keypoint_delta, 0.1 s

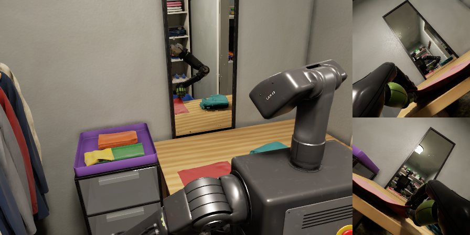R 270 739 940, -37 53 76, -23 -85 48, 0, tips 15 41 123, 21 54 125, 4 54 124, -13 50 122, -27 52 110. L 40 738 886, -2 53 85, 2 85 -53, 0, tips 14 -37 125, 20 -51 126, 4 -47 125, -13 -47 122, -27 -49 110. Base. Camera 1580, -2 40 92, 100 6 0

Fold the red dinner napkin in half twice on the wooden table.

R499493502500502498500502499t501503499i500497499m500500500r500500500l500500500 L500494501500502499500502499t503482494i500512496m501505498r500499500l500500500 B500500500
